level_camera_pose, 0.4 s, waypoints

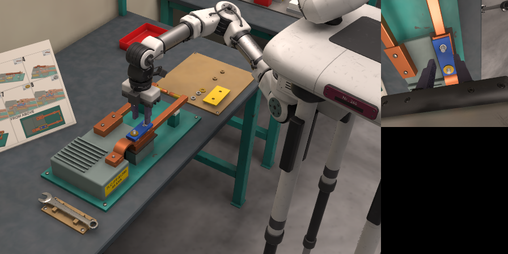R -106 1034 1302, 0 100 0, 84 -1 -54, 36. Base. Camera 2044, 3 63 77, 100 -5 0
R474758576500600500584499446036 B500500500

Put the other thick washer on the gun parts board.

R469758567500600499584500446036
